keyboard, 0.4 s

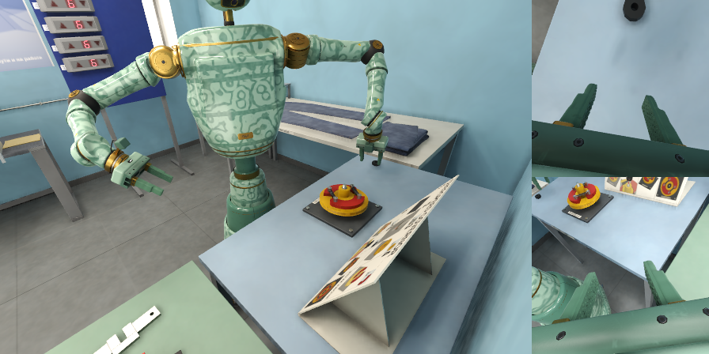R -327 359 615, 82 57 -4, -5 1 -100, 60. L 419 497 956, 17 96 24, 81 0 -58, 61. Base. Camera 590, -3 50 87, 100 7 0

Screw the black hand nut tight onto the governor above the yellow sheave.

L> d54 f17 w80 k10 q19 j5
